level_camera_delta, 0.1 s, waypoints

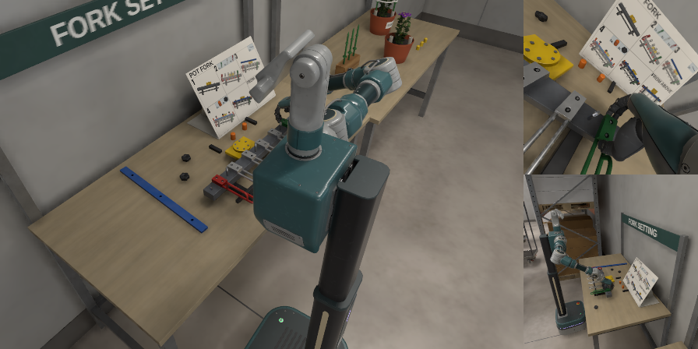R 102 997 1333, 1 100 0, -81 1 59, 44, tips 15 17 124, 24 75 125, 6 75 125, -10 43 56, -22 42 51. Base. Camera 1074, 0 70 71, 100 0 0

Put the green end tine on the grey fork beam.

R500500500500500500525t500488500i500513500m500513500r500499503l500497504 B501499500
